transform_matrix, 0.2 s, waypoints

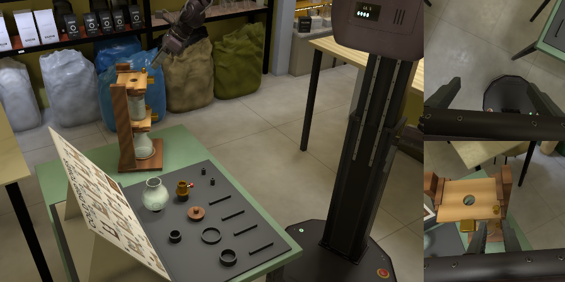R 299 -659 346, 46 -45 -77, -70 -71 0, 24. L 254 198 255, 34 -1 -94, 0 -100 1, 110. Base. Camera 1144 289 866, -64 -53 -56, -63 77 0
right matrix: 0.546 -0.703 0.455 0.299 -0.540 -0.711 -0.451 -0.659 0.640 0.001 -0.768 0.346; gripper: 0.024
left matrix: 0.940 -0.004 0.342 0.254 -0.001 -1.000 -0.007 0.198 0.342 0.006 -0.940 0.255; gripper: 0.110
base: 0.000 0.000 0.000

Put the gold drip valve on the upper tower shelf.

right matrix: 0.633 -0.607 0.480 0.309 -0.482 -0.795 -0.368 -0.560 0.605 0.001 -0.796 0.326; gripper: 0.050
left matrix: 0.944 -0.004 0.329 0.254 -0.002 -1.000 -0.007 0.199 0.329 0.006 -0.944 0.255
